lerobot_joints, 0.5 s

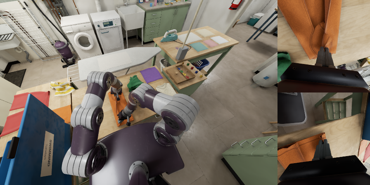R joints -30 8 94 65 91 30 -64, 277 66 847, -7 54 -84, -10 83 55, 3. L joints -24 59 8 84 -43 26 50, 535 54 872, 25 22 -94, 18 95 27, 4. Torso joints 773. Base. Camera 10 -21 1637, 53 -16 -83, -29 -96 0
{"right_j1.pos": -29.9, "right_j2.pos": 7.6, "right_j3.pos": 93.7, "right_j4.pos": 65.1, "right_j5.pos": 91.0, "right_j6.pos": 30.4, "right_j7.pos": -64.3, "right_grip.pos": 4, "left_j1.pos": -23.7, "left_j2.pos": 59.3, "left_j3.pos": 8.5, "left_j4.pos": 83.9, "left_j5.pos": -43.2, "left_j6.pos": 26.1, "left_j7.pos": 50.2, "left_grip.pos": 4, "t1.pos": 773.4, "forward.pos": 0.0, "left.pos": 0.0, "turn_left.pos": 0.0}

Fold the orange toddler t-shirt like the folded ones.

{"right_j1.pos": -22.5, "right_j2.pos": 14.3, "right_j3.pos": 94.4, "right_j4.pos": 62.6, "right_j5.pos": 95.6, "right_j6.pos": 40.1, "right_j7.pos": -77.0, "right_grip.pos": 2, "left_j1.pos": -28.3, "left_j2.pos": 67.9, "left_j3.pos": 5.3, "left_j4.pos": 79.2, "left_j5.pos": -52.1, "left_j6.pos": 30.5, "left_j7.pos": 57.5, "left_grip.pos": 1, "t1.pos": 774.0, "forward.pos": 0.0, "left.pos": 0.0, "turn_left.pos": 0.0}
